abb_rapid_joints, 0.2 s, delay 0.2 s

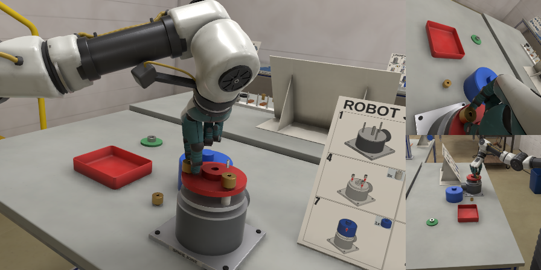R joints 66 49 37 59 -102 -76, 498 -586 149, 1 0 -100, 68 74 1, 7, tips 12 31 124, 16 62 125, 7 45 63, -10 43 56, -22 41 51. Torso joints 335. Base. Camera 79 -900 387, 77 54 -33, 60 -80 8
MoveAbsJ [66.5,48.5,37.1,58.5,-101.6,-76.5], vmax, fine, tool0;
g_MoveTo 7.1;
Set_thumb [11.6,31.3,123.7];
Set_index [16.4,61.8,124.6];
Set_middle [6.9,45.1,62.9];
Set_ring [-10.1,42.6,56.0];
Set_little [-21.6,41.4,50.9];
Set_torso [335.2];
Set_base [0.0,0.0,0.0];

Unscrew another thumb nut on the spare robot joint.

MoveAbsJ [65.7,48.8,38.3,59.1,-102.2,-75.9], vmax, fine, tool0;
g_MoveTo 0.0;
Set_thumb [16.1,51.4,117.0];
Set_index [18.8,43.2,117.3];
Set_middle [6.9,44.3,63.6];
Set_ring [-10.2,42.8,55.6];
Set_little [-21.3,41.4,51.0];
Set_base [0.2,-0.1,0.1];
